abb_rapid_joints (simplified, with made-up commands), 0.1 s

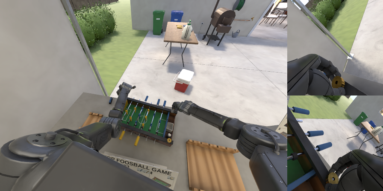R joints 67 19 -102 67 43 -35 54, 604 -45 100, 0 0 -100, 93 38 0, 18, tips 13 23 104, 20 52 106, 5 54 105, -8 36 47, -18 35 43. L joints 30 8 11 63 -28 -71 54, 589 404 102, -1 0 -100, -45 -89 1, 18, tips 13 -24 104, 20 -55 105, 5 -55 105, -8 -34 54, -18 -33 48. Torso joints 859. Base. Camera 128 30 747, 62 24 -75, 36 -93 0
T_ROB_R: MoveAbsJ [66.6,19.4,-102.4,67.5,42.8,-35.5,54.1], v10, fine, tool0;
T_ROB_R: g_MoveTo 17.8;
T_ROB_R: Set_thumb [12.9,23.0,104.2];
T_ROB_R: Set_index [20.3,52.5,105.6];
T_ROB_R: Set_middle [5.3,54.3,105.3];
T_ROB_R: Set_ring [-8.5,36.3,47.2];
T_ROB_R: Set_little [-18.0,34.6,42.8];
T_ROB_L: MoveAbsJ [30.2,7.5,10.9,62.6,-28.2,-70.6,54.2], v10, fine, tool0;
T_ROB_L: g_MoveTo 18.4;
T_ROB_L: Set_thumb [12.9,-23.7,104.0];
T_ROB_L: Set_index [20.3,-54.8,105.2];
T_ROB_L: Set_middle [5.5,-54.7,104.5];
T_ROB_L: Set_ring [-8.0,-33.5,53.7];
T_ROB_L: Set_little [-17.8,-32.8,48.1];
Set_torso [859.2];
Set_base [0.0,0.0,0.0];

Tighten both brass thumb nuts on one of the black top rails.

T_ROB_R: MoveAbsJ [66.5,19.4,-102.4,67.4,42.8,-35.5,54.1], v10, fine, tool0;
T_ROB_R: g_MoveTo 2.9;
T_ROB_R: Set_thumb [13.8,36.8,100.2];
T_ROB_R: Set_index [19.0,44.2,102.8];
T_ROB_R: Set_middle [5.0,46.1,102.3];
T_ROB_R: Set_ring [-8.7,35.7,46.8];
T_ROB_R: Set_little [-17.5,33.9,43.4];
T_ROB_L: MoveAbsJ [22.6,16.6,5.7,71.0,-1.3,-61.0,24.2], v400, fine, tool0;
T_ROB_L: g_MoveTo 3.2;
T_ROB_L: Set_thumb [14.0,-37.1,100.3];
T_ROB_L: Set_index [19.3,-47.0,102.9];
T_ROB_L: Set_middle [5.2,-49.1,102.4];
T_ROB_L: Set_ring [-8.0,-33.5,52.4];
T_ROB_L: Set_little [-16.8,-32.8,46.1];
Set_base [0.0,-0.1,0.0];
